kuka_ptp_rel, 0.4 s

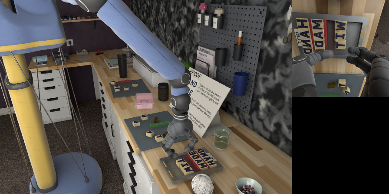R joints 70 81 -120 75 -41 8 -83, 458 -899 805, 1 0 -100, -99 16 -1, 37, tips 0 -31 159, 15 29 160, -15 29 160. Torso joints 933. Base. Camera -36 -1573 1460, 41 82 -41, 89 -46 -4

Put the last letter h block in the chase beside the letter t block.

PTP_REL {A1 2.13, A2 1.65, A3 1.62, A4 13.66, A5 -3.31, A6 -9.64, A7 5.57}
GRIP(40.3)
SET_thumb({thumb_x 0.0, thumb_y -1.0, thumb_z 0.0})
SET_index({index_x 0.0, index_y 0.9, index_z 0.0})
SET_middle({middle_x 0.0, middle_y 0.9, middle_z -0.1})
